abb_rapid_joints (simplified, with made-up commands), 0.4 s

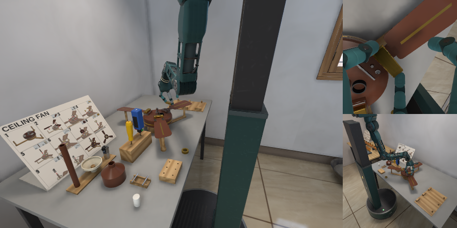R joints 54 9 98 15 -76 121, 310 -354 890, -18 -30 -94, -98 4 18, 73, tips 0 -44 153, 48 27 153, -31 18 152. Torso joints 776. Base. Camera -65 596 1249, 34 -85 -41, -93 -36 -3
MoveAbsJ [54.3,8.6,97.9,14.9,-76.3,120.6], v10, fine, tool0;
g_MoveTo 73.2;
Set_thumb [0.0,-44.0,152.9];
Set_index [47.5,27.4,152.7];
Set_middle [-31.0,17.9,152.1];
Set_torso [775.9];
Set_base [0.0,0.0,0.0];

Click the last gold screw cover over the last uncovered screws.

MoveAbsJ [53.7,8.4,98.0,14.6,-76.1,121.1], v10, fine, tool0;
g_MoveTo 58.4;
Set_thumb [0.0,-33.1,150.6];
Set_index [47.1,27.5,152.7];
Set_middle [-17.8,9.8,148.2];
